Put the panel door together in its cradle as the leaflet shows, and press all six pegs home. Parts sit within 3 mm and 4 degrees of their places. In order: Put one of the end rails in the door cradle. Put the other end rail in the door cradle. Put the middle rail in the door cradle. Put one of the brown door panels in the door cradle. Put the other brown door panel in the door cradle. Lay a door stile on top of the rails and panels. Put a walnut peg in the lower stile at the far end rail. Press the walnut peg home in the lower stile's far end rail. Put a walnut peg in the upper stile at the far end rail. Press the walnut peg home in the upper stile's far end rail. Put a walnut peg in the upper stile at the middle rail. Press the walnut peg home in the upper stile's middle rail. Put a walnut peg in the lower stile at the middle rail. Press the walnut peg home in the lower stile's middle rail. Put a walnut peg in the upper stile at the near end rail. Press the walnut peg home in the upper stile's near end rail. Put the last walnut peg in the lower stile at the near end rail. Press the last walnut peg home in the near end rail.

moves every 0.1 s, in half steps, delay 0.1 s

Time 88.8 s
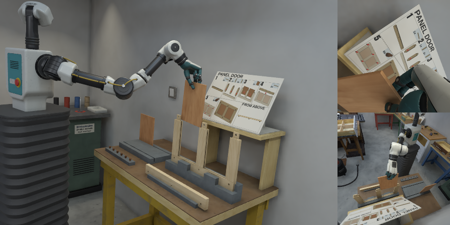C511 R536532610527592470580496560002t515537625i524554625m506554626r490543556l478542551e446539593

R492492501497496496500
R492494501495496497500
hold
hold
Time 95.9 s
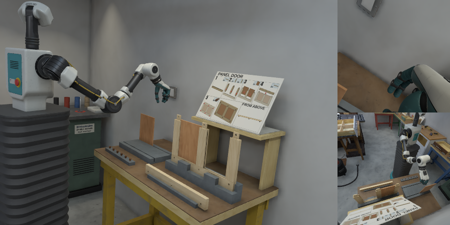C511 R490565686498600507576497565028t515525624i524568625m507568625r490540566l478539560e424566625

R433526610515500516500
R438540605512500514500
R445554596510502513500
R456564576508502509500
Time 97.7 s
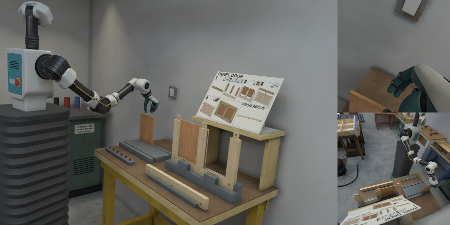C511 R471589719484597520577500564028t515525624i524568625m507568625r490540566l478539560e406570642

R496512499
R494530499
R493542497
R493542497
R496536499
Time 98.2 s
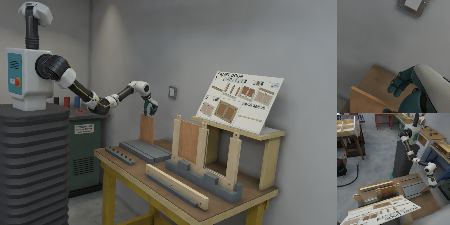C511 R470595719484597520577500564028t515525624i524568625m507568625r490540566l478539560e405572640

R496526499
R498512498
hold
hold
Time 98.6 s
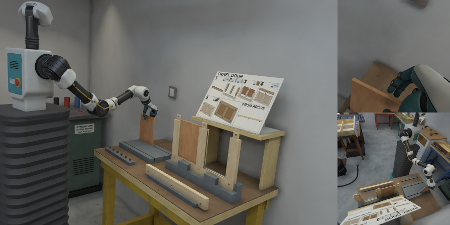C511 R470601719483597520577500564028t515525624i524568625m507568625r490540566l478539560e404574639

hold
Rt500505500i500495500m500495500
hold
Rt500505500i500494500m500495500
Rt500505500i500494500m500495500
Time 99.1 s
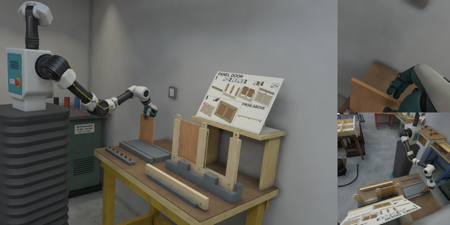C511 R470601719484597520577500564020t515529624i524564626m507564625r490540566l478539560e404574639

Ri500494500m500495500
Rt500505500i500494500m500495500
Rt499505500i500494500m500495500
Rt499505500i500494500m500495500
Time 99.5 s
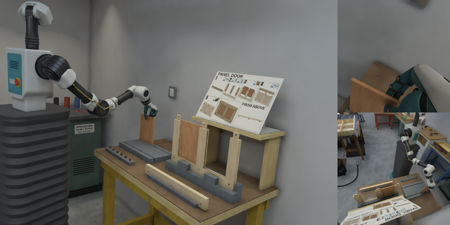C511 R470601719484597520577500564009t516534625i524557626m507558625r490540566l478539560e404574639

Rt500505500i500494500m500495500
Rt500500499i500498499m500495500
Rt501505498i499496498m499499499
R496498501t501510497i498495497m499498498r500500498l500500498
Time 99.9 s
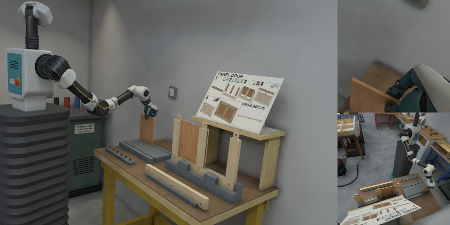C511 R470601719484597520577500564003t515535625i524553626m507553626r490540566l478539560e404574639

Rt501514496i499497498r500500497l501500497
Ri499498498m500498498
Rt501512497m500498499r500500497l501501497
Ri500498498r500500497
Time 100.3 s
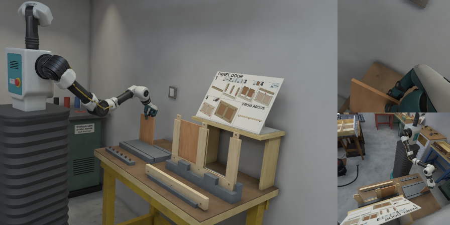C511 R470601719484597520577500564002t515535625i523552626m506553624r490540563l479539557e404574639

hold
R496490499i500498498r500500497l500500498
R498476498
R498458500
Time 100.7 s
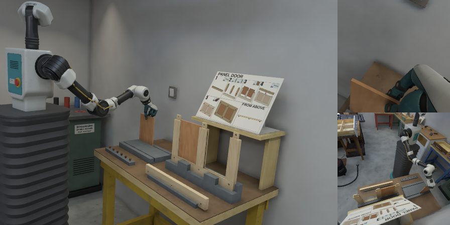C511 R470600719483597520577500564002t515536625i524552626m506553624r490540559l479540554e404574639

R498442498i499497498r500501498l500501498
R501432494500500500500
R508422485498500500500
R516416473496500503500t503511496i500499499m500496498r499501499l500501499
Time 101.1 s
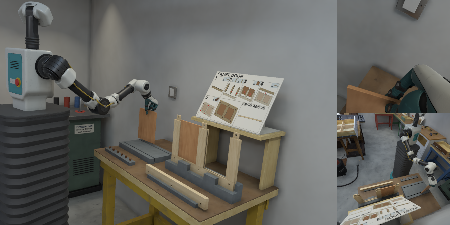C511 R471589718484597520577500564002t514536625i523551626m506554625r490541557l478541552e405572641

R526416461492498503500
R536412449492498503500
R543414438491498506500i500499499r500501499
R547416429491496506500
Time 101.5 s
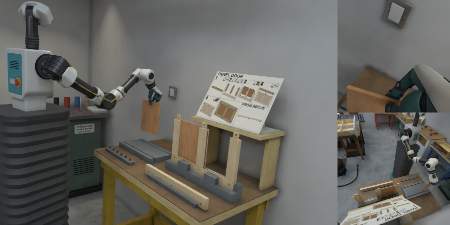C511 R477572709481597515577505564002t514536625i524551626m507554625r490542557l478542551e413564641

R549420425492496503500
R550424423492498503500
R550426421494498503500
R550424421496498503500
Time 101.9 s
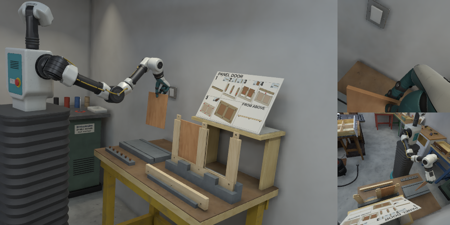C511 R488556693478597509575511565002t514536625i524550626m507554625r490542556l478542551e425553636

R548426421496500503500
R546428424
R544430424500500500500t504512497i499500499
R544430420502500500500
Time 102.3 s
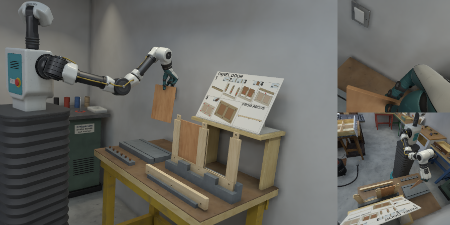C511 R499542677476597507574513565002t514536625i524550626m507554625r490542556l478542551e435541629

R541432416504500497500
R541434414506502497500
R539436419508502497500
R535440427507502495500
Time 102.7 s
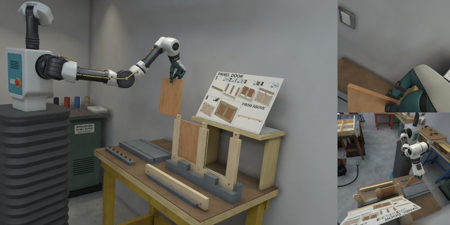C511 R509529660478597511575510565002t514536625i523551626m507554625r490542556l478542551e441530621

R530444434507502495500
R525452443507504495500
R521460452507504495500
R516468461505502495500
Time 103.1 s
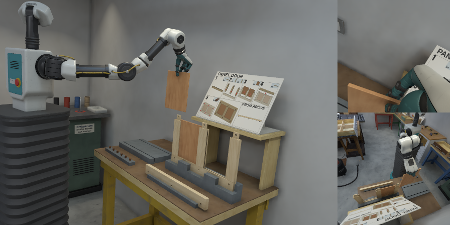C511 R516519647481597517576504564002t514536625i523551626m507554625r490542556l478542551e444519614

R511470468505502495500
R506478477
hold
hold
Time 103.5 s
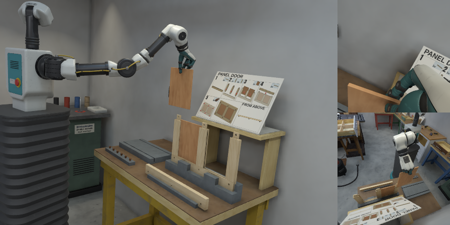C511 R520515641483597520577500564002t514536625i523551626m507554625r490542556l478542551e445514610

hold
hold
hold
R491496497
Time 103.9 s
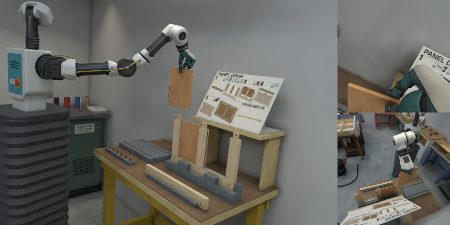C511 R520515642483597519577500564002t514536625i523551626m507554625r490542556l478542551e445514610

hold
R492496499
hold
hold
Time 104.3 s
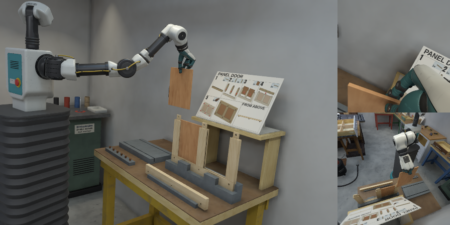C511 R519515642483597520577500564002t514536625i523551626m507554625r490542556l478542551e445514610

hold
hold
B499498500
B498494500
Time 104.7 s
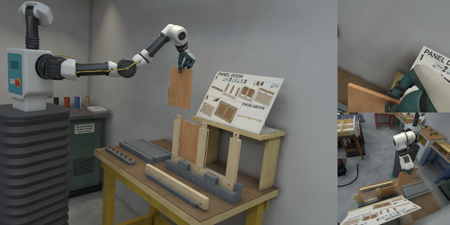C511 R519515642483597519577500564002t514536625i523551626m507554625r490542556l478542551e445515610

R495496495502500500500 B496489500
B494484500
B492480500
B491477500
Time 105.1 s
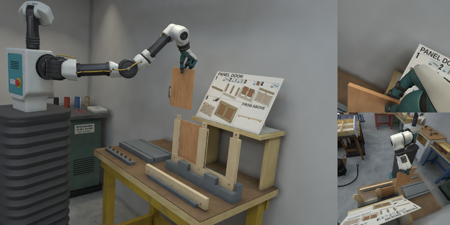C511 R522515637484597520577500564002t515536625i523551626m507554625r490542556l478542551e448515605

B490473500
B488470500
Rt504512496i501500499m499496498 B487468500
B487465500
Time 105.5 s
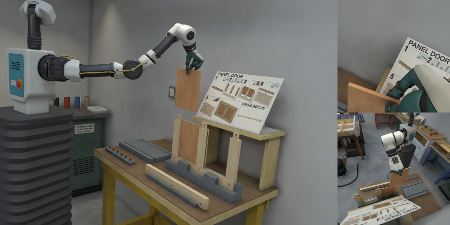C511 R530515626483597520577500564002t515536625i523551626m507554625r490542556l478542551e455515595

B486462500
R498496498 B485461500
B485460500
B485461500
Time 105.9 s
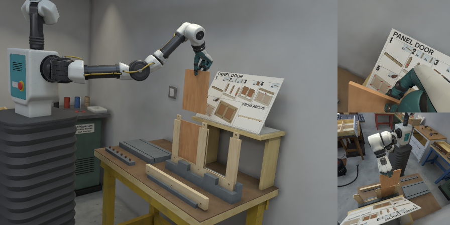C511 R540515611483597520577500564002t515536625i524552626m506554625r490542556l478542551e465515581

B484461500
B485461500
B486462500
B486464500
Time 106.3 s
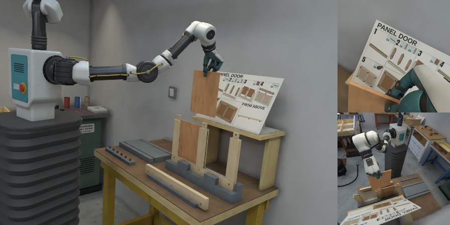C511 R550514595484597520577500564002t515536625i524552626m506554625r490542556l478542551e475515565

B487466500
B488469500
B489471500
B490475500
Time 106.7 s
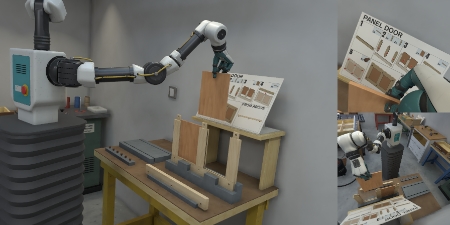C511 R559515582483596520577500564002t515536625i524552626m506554625r490542556l478542551e484515552

B492479500
B494483500
B495487500
B496491500
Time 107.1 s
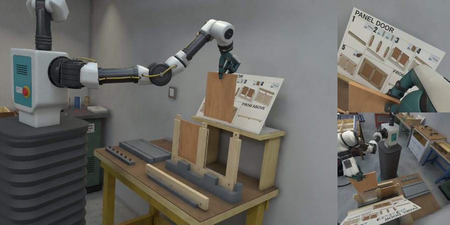C511 R564514574483596520577500564002t515536625i524552626m506554625r490542556l478542551e490515544

hold
hold
hold
hold
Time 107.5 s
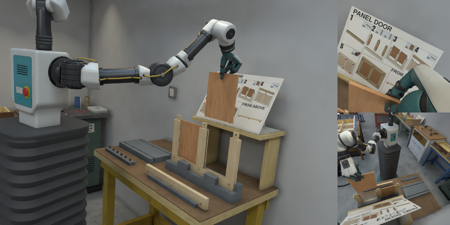C511 R565514573483597520577500564002t515536625i524552626m506554625r490542556l478542551e491515541

hold
hold
R495500497497504496500
R494502499493506495500
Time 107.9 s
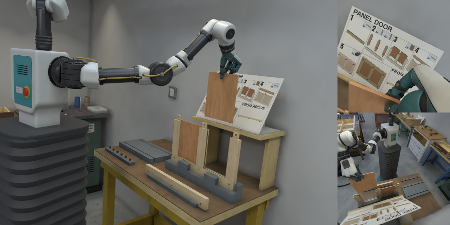C511 R565515573484597520577500563002t515536625i524552626m506554625r490542556l478542551e491515541

R494506503491508493500
R496508503491510493500
R496514503493508493500
R496516501495504497500
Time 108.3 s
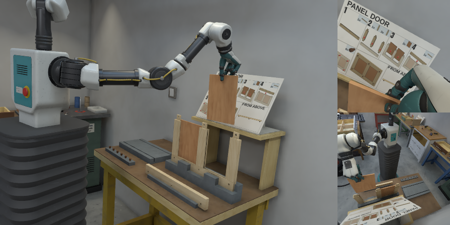C511 R565517573489598515581500558002t515536625i524552626m506554625r490542556l478542551e491519542

R495510497498502498500
hold
hold
hold
